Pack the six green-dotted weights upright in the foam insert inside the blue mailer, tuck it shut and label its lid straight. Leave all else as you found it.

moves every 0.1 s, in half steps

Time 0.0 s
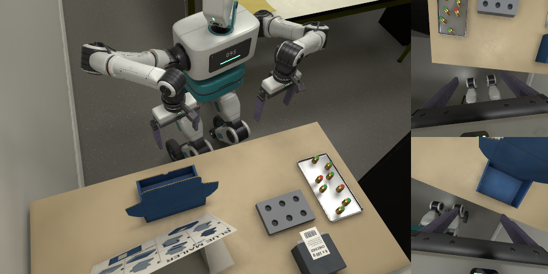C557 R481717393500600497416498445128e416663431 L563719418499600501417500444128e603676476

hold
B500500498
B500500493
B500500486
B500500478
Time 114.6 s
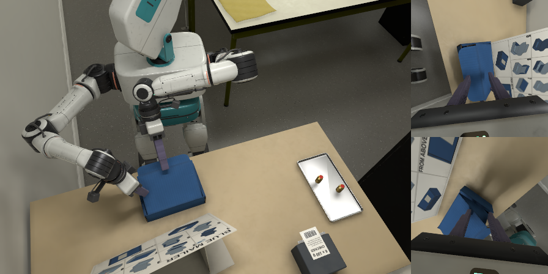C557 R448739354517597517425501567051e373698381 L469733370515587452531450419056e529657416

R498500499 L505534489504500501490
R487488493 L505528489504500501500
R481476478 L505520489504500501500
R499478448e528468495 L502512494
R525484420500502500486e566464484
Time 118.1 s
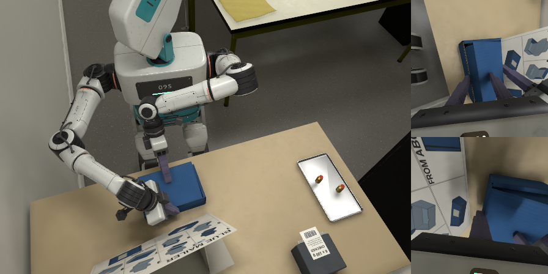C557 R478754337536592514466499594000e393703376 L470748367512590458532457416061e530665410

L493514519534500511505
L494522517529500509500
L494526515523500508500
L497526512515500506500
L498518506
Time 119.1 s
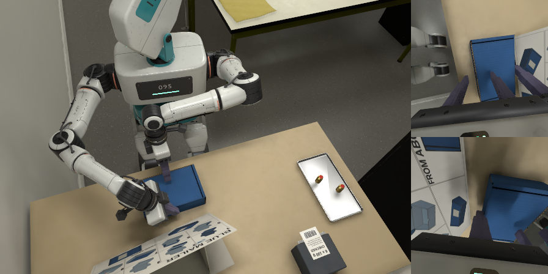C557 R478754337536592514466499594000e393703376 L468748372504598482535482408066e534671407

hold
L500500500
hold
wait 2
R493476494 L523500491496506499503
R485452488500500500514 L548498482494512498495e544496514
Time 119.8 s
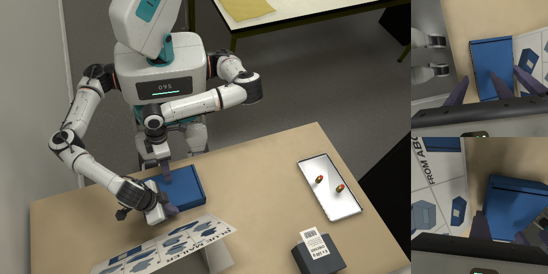C557 R477752337536592514466499594000e393702376 L470747371505598481533481408066e536670408

R468432489498494501507 L571498473494518498500e565500519
R450426495495486503516 L585498466492522498492
R429434510493478504500 L594498465490522497500
R413452525490470506519 L596498465490520497496
R405460531488466507500 L592498464488516499500
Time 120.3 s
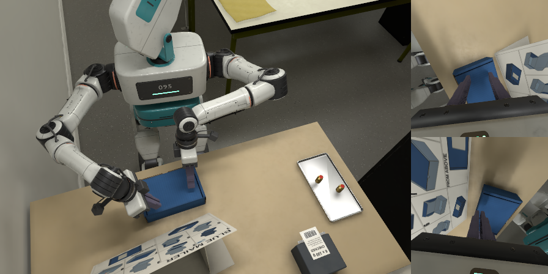C557 R461734338531594514451503587009e385694378 L494746362501596472514473405054e557673415

R404466535488466507533 L593498462488514499497
R406478542487466509500 L593498462488510497500
R413492548487468509506 L593498462488508497497
R423510556487468509500e429502533 L595500461488506499500e554520545
R436524564487468509500 L597502461487502501496e550520546
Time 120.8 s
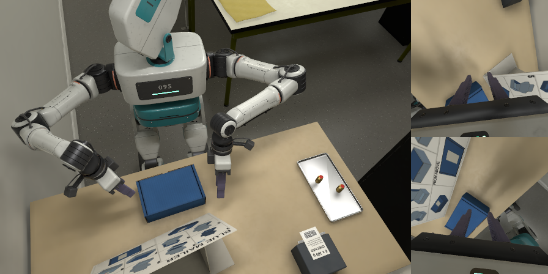C557 R437730350520598508426510567048e364693386 L520746350499592462505462408048e575680427

R450534564489470510500 L594500463486500498500
R465536557492474508500 L594502463484498498497
R479528542495482505500 L596504463484494498500
R489518526497490503505 L598504464486490498500
R495510513 L597502461486488498500
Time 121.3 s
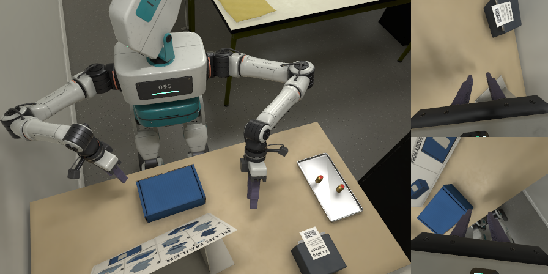C557 R429737364514599503414510550048e353696393 L547746339501586449508449414041e586687438

L597502461484488498500
R499500502502500501497 L597502461482484497500e516516525
L599500462482480497500e511510520
L598496464482478497500
L598498466483478495500
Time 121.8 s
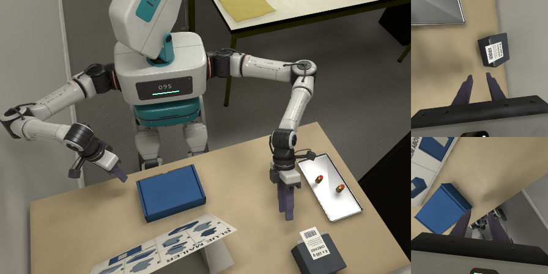C557 R429737364513599504414509550050e353697393 L574745328512577437520436425041e590692444

L583506468485480496500
L563512471488484497500
L537514479
L514514485499496498500
L503508490
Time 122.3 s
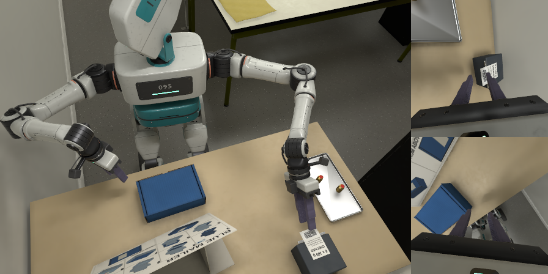C557 R429737364513599504414509550050e353696393 L590748322522571433526430434041e590695442

L501502496
hold
L500500500
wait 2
L499504489
L498506477500502500500
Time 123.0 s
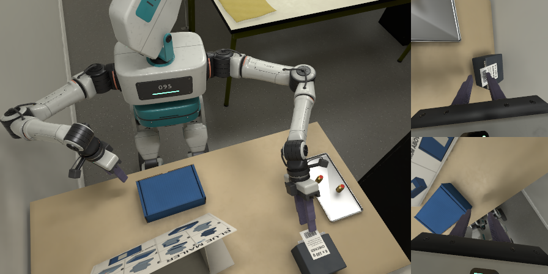C557 R429737364513599504414509550050e353696393 L590749320522571433526430434041e589695441

L502506468
L506506469
L506504477
L504498485
L502492492
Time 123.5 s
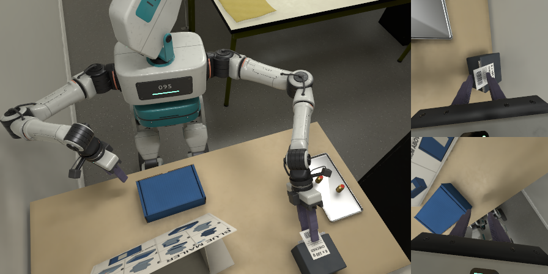C557 R429737364513599504414509550050e353696393 L591750313522571433526430433041e586695435

L501486498
L500486500
L500490500
L500494500
L500496500
